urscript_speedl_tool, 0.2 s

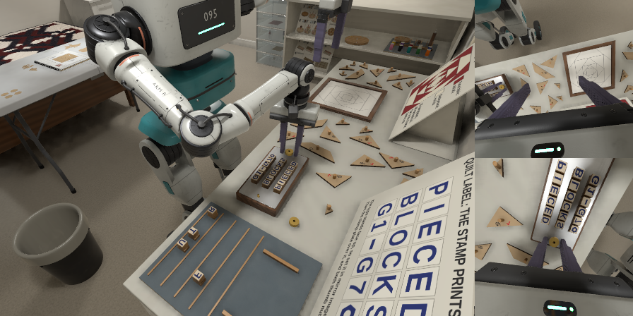R 143 557 643, 0 100 0, -92 0 38, 32. L 286 350 904, 0 100 0, 63 0 77, 128. Base. Camera 1387, -3 67 74, 100 4 0

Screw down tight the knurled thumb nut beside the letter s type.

speedl(in_tool([0.005, -0.001, 0.003, 0.00, 0.00, -0.99]), a=5) # right
rq_move(190) # right
speedl(in_tool([0.000, 0.000, 0.000, 0.00, 0.00, 0.00]), a=5) # left
rq_move(0) # left
set_base([0.000, 0.000, 0.00])
